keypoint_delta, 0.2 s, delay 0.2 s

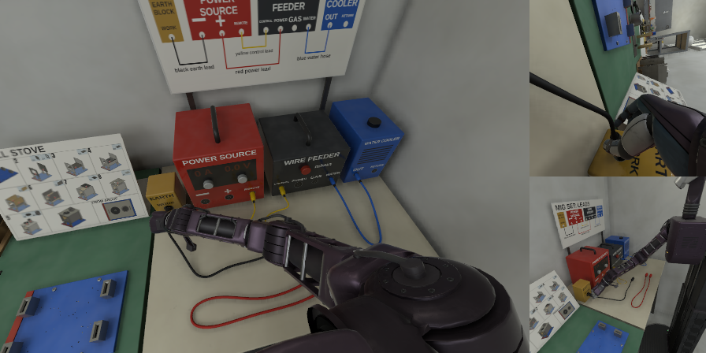R -318 646 342, -14 79 60, -98 0 -22, 14, tips 13 21 105, 13 58 105, 5 36 59, -9 35 52, -18 33 46. Base. Head -27 50. Camera 699, 0 77 64, 100 0 0

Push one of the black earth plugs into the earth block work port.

R499499502487501498511501502t499508500i501490500m500501504r500499504l501500504 B500500500 E500500
